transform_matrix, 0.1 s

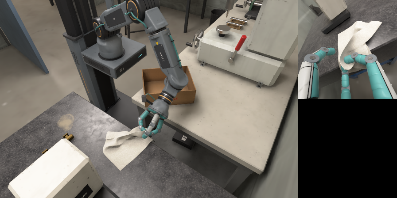R 587 -347 120, 0 -88 -47, -47 42 -78, 23, tips 0 -43 147, 6 -4 131, -7 -3 131. Camera 866 -655 771, -43 53 -73, 80 60 -3
matrix: -0.882 -0.471 -0.002 0.587 -0.220 0.416 -0.883 -0.347 0.416 -0.778 -0.470 0.120; gripper: 0.023; thumb: 0.000 -0.043 0.147; index: 0.006 -0.004 0.131; middle: -0.007 -0.003 0.131

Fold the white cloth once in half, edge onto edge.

matrix: -0.890 -0.456 -0.003 0.586 -0.213 0.421 -0.882 -0.348 0.404 -0.784 -0.472 0.122; gripper: 0.024; index: -0.008 -0.004 0.122; middle: 0.006 -0.004 0.122
